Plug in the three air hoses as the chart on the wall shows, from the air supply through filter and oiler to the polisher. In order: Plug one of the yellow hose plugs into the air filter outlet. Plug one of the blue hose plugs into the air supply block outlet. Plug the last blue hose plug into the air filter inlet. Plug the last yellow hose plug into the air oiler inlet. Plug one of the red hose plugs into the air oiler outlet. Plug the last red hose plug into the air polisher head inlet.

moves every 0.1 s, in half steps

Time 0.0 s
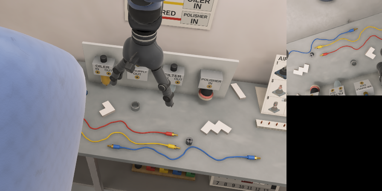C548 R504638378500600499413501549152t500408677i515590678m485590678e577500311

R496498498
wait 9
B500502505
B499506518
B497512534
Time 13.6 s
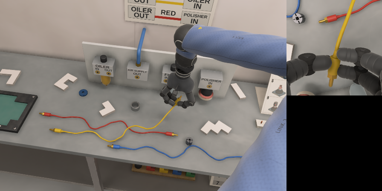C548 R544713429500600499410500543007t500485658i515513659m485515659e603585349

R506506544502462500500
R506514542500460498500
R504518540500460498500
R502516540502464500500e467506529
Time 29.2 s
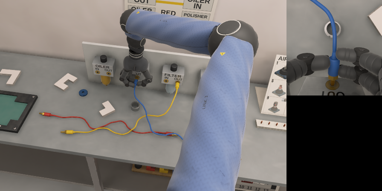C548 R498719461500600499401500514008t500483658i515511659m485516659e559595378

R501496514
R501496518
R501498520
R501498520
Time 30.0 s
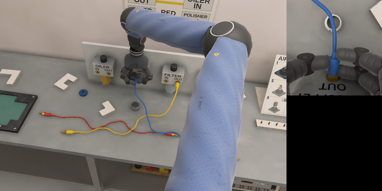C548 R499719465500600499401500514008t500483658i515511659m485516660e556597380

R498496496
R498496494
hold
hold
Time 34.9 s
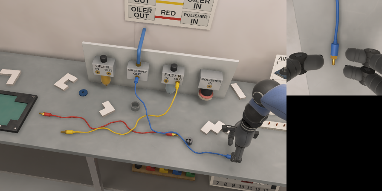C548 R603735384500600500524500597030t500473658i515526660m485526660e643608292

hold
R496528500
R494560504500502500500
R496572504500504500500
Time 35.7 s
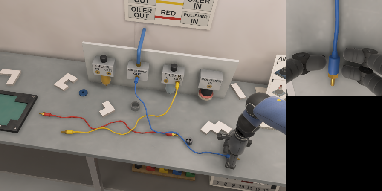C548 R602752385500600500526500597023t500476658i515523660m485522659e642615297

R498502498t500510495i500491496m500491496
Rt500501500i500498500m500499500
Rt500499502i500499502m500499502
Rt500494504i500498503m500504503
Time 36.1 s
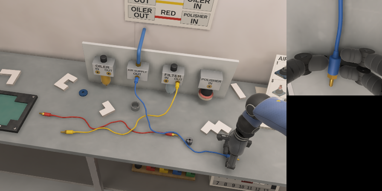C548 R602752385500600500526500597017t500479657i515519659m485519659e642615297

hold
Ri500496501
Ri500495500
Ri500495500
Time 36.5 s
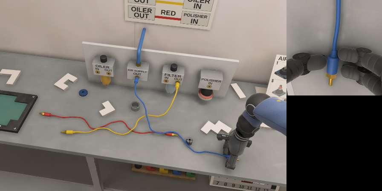C548 R602752385500600500526500597018t500477658i515514660m485521660e642615297

Ri500495500
Rt500501500i500500499
Rt500510496i500495497m500493497
Rt500518491i500488493m500486494
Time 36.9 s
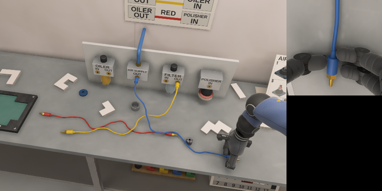C548 R602752385500600500526500597012t500481657i515512659m485518659e642615297

Rt500523486i500483489m500482490
Rt500518490i500484491m500486493
hold
Ri500483491m500485493
Rt500518490
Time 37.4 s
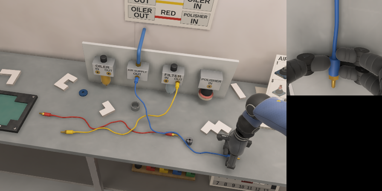C548 R602752385500600500526500597008t500483656i515511659m485517659e642615297

R498492498t500519489i500482490m500484492
R496470498i500481490m500483492
R496444500500496500500t500520488i500481489m500482491
R494414502498484500500i500480488e502464492
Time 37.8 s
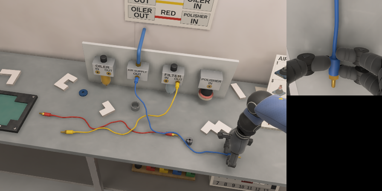C548 R602747385500600500525500597008t500484657i515511660m485517660e642613295

R490396504496474500500
R486386507494470500500
R486386507492468500500
R486384507492466500500e490452512
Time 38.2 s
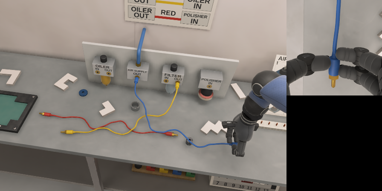C548 R600725386499600498505502600008t500484657i515511660m485517660e642604294

R486384507492466500500e489448514
R486384507492468500500e487448517
R482386509492468498500e483444523
R474390513494468498500e473426531
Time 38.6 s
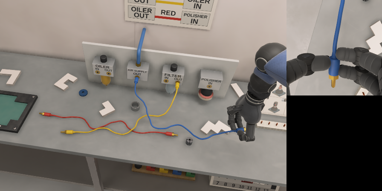C548 R598701388500600494481506598008t500484657i515511660m485517660e640593296

R467396519494470498500e463408537
R453404528494470498500e448390550
R439414536494468498500e430378563
R424432547494468496500e425398575
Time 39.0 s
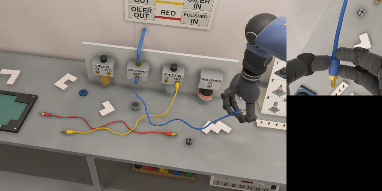C548 R589682393503600491460510591008t500484657i515511660m485517660e630571305

R414452553494468496500e425434585
R406476558494468498500e428464591
R406496558494468498500e428480593
R406514556496468498500e428492593
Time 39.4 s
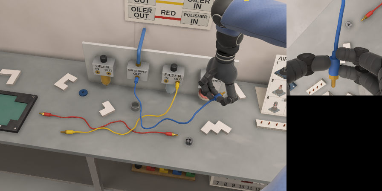C548 R571677405508599488440515579008t500484657i515511660m485517660e614559323

R408528556496468498500e428502591
R410540554498468498500e427512589
R414550551498468496500e427520587
R418558547498466496500e427526583
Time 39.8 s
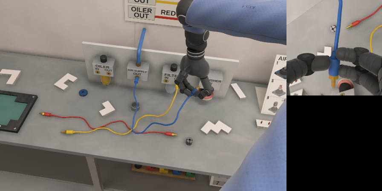C548 R553685417513598487424519562008t500484657i515511660m485517660e597560342

R422566545498466496500e427532579
R426570543500468496500e429540575
R430572545500468496500e427540571
R440574550500468496500e427544567
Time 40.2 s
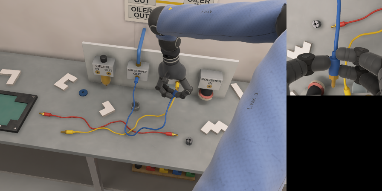C548 R538700427519597488412522542008t500484657i515511660m485517660e580567359

R450574558500468496500e432558563
R473572567500468496500e442566556
R493568574502470496500e446560548
R507546572502478496500
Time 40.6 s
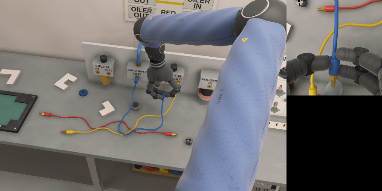C548 R531716441524597491405525520008t500484657i515511660m485517660e566578371

R510520562
R507498538
R502496512
hold
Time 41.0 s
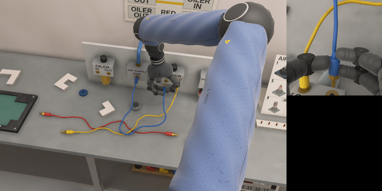C548 R533719450525597492405526516008t500484657i515511660m485517660e561581374

R500496498502498500500
R500496500502498500500
hold
hold
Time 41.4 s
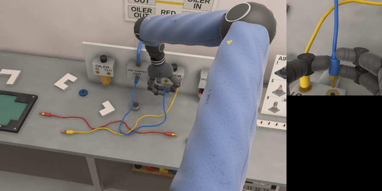C548 R533719450525597494405526515008t500484657i515511660m485517660e562581374

R498496506500502500500
R499496514
R501498518500502500500
R501498516
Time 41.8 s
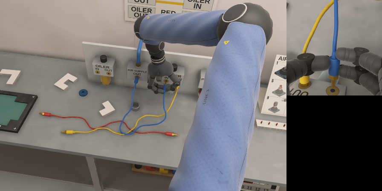C548 R533719453525597493405525516008t500484657i515511660m485517660e560582375

R501496514
R500494512
R498496508
R498496502
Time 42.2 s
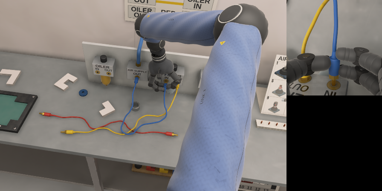C548 R534719456525597493405525517008t500484657i515511660m485517660e559583376

hold
hold
hold
R498496506
R498496512
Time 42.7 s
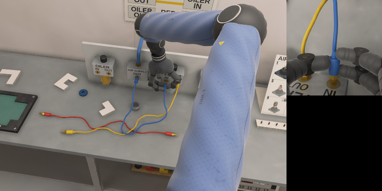C548 R534719456525597493405525517008t500484657i515511660m485517660e558584376

R501496518
R501496522
R501498520
R501496520
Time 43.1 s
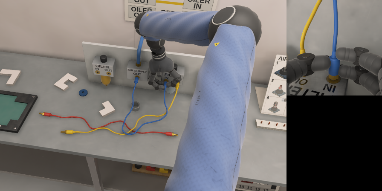C548 R534719459525597493405526517008t500484657i515511660m485517660e556585377

hold
hold
R498496502
R498496494e496496500
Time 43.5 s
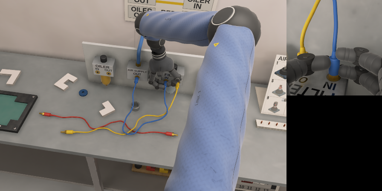C548 R534719460525597494405525517008t500484657i515511660m485517660e556585377

R498496494e494500502
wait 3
Rt500521487i500480488m500482490
Rt500514492i500488492m500488493
Rt500500499i500503498m500500498
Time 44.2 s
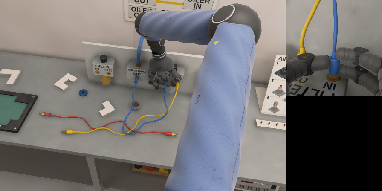C548 R534719460525597493405525517008t500484657i515511660m485517660e556584377

Rt500490503i500514500m500508500
Rt500488503i500515500m500509500
Rt500488503i500513501m500509501
Rt500495499i500506500m500504500
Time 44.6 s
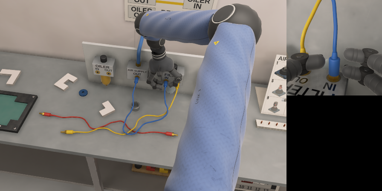C548 R534719459525597493405526517030t500473660i515525660m485525660e556584377

Rt500500499i500501500m500501500
hold
hold
hold
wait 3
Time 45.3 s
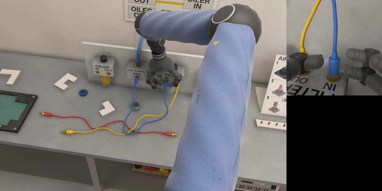C548 R534719459525597493405526517031t500472659i515526660m485526660e556584377

R489472484m500499500
R479448471
R462432457500494500500
R448440452500486502500
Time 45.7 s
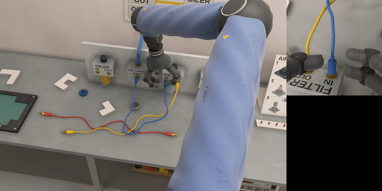C548 R529709453525597495404525514031t500472659i515526660m485526660e558577374

R432462457500474504500e496464490
R422488461498466504500
R417506465498464504500
R415510467498464506500
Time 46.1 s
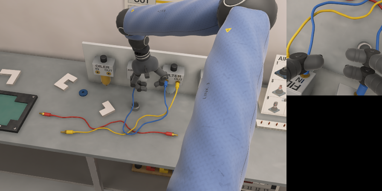C548 R513708446523597500403523491031t500472659i515526660m485526660e557571372

R417510467498462506500
R417508465500462506500e482496505
R417508465500462506500e478496507
R417508465498464506500e478500507
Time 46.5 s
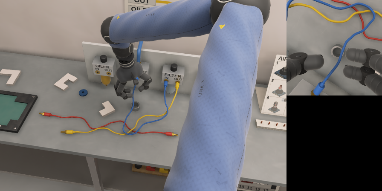C548 R496710439518598505408519465031t500472659i515526660m485526660e553569373

R417510467496464506500e476504509
R417510467496462506500e474504509
R419508467498462506500e472504511
R417510467498464506500e470506511
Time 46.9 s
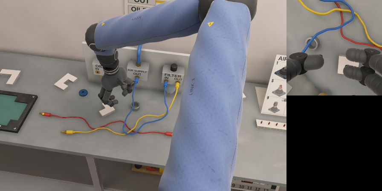C548 R479712432513599508421515441031t500472659i515526660m485526660e547568375

R419510467496464506500e468506511
R417510469496462506500e464508511
R417510469496462504500e461508514
R417510467496464504500e459510514
